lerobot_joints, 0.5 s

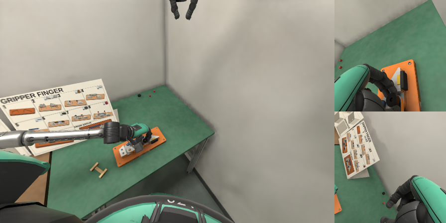R joints 115 13 -74 57 -66 86 158, 497 42 532, 0 0 -100, 26 97 0, 8, tips 15 31 125, 15 63 125, 7 43 74, -10 40 66, -22 39 59. L joints 52 75 -87 132 26 -45 56, 353 178 52, 0 -1 -100, -91 41 0, 20, tips 15 -30 124, 24 -65 125, 6 -65 125, -10 -40 63, -21 -39 57. Torso joints 360. Base. Camera 92 14 568, 68 12 -73, 17 -99 0
{"right_j1.pos": 115.4, "right_j2.pos": 12.9, "right_j3.pos": -73.7, "right_j4.pos": 56.7, "right_j5.pos": -65.7, "right_j6.pos": 86.1, "right_j7.pos": 158.2, "right_grip.pos": 8, "right_thumb_x.pos": 14.8, "right_thumb_y.pos": 30.8, "right_thumb_z.pos": 124.5, "right_index_x.pos": 15.4, "right_index_y.pos": 63.2, "right_index_z.pos": 125.5, "right_middle_x.pos": 6.5, "right_middle_y.pos": 43.5, "right_middle_z.pos": 74.2, "right_ring_x.pos": -10.1, "right_ring_y.pos": 40.4, "right_ring_z.pos": 66.1, "right_little_x.pos": -21.5, "right_little_y.pos": 38.8, "right_little_z.pos": 59.3, "left_j1.pos": 51.9, "left_j2.pos": 74.7, "left_j3.pos": -87.5, "left_j4.pos": 131.7, "left_j5.pos": 25.6, "left_j6.pos": -44.9, "left_j7.pos": 55.6, "left_grip.pos": 21, "left_thumb_x.pos": 14.9, "left_thumb_y.pos": -29.8, "left_thumb_z.pos": 123.9, "left_index_x.pos": 23.5, "left_index_y.pos": -64.7, "left_index_z.pos": 125.1, "left_middle_x.pos": 6.4, "left_middle_y.pos": -65.1, "left_middle_z.pos": 124.9, "left_ring_x.pos": -9.6, "left_ring_y.pos": -40.0, "left_ring_z.pos": 62.6, "left_little_x.pos": -20.8, "left_little_y.pos": -39.1, "left_little_z.pos": 56.8, "t1.pos": 360.0, "forward.pos": 0.0, "left.pos": 0.0, "turn_left.pos": 0.0}

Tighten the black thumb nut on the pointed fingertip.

{"right_j1.pos": 115.4, "right_j2.pos": 12.7, "right_j3.pos": -73.8, "right_j4.pos": 56.4, "right_j5.pos": -65.7, "right_j6.pos": 86.1, "right_j7.pos": 158.1, "right_grip.pos": 7, "right_thumb_x.pos": 14.6, "right_thumb_y.pos": 30.8, "right_thumb_z.pos": 124.5, "right_index_x.pos": 15.3, "right_index_y.pos": 63.1, "right_index_z.pos": 125.4, "right_middle_x.pos": 6.4, "right_middle_y.pos": 43.4, "right_middle_z.pos": 74.1, "right_ring_x.pos": -10.2, "right_ring_y.pos": 40.6, "right_ring_z.pos": 65.4, "right_little_x.pos": -21.2, "right_little_y.pos": 38.8, "right_little_z.pos": 59.3, "left_j1.pos": 61.4, "left_j2.pos": 75.4, "left_j3.pos": -93.3, "left_j4.pos": 123.2, "left_j5.pos": 66.5, "left_j6.pos": -31.0, "left_j7.pos": -3.1, "left_grip.pos": 3, "left_thumb_x.pos": 15.9, "left_thumb_y.pos": -37.0, "left_thumb_z.pos": 122.3, "left_index_x.pos": 23.3, "left_index_y.pos": -61.2, "left_index_z.pos": 124.3, "left_middle_x.pos": 6.3, "left_middle_y.pos": -61.4, "left_middle_z.pos": 123.6, "left_ring_x.pos": -9.5, "left_ring_y.pos": -40.5, "left_ring_z.pos": 57.7, "left_little_x.pos": -20.5, "left_little_y.pos": -39.6, "left_little_z.pos": 53.2, "t1.pos": 359.9, "forward.pos": 0.0, "left.pos": 0.0, "turn_left.pos": 0.0}
